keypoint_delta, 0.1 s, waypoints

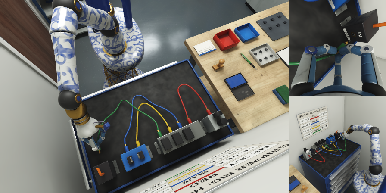R -212 723 49, 21 81 -54, -65 -30 -70, 8, tips 0 -10 133, 11 6 130, -10 7 133. Base. Camera 786, -1 94 35, 100 1 0

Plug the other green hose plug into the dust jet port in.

R497511488500497496511502506t500505497i500500499m507495496 B500500500
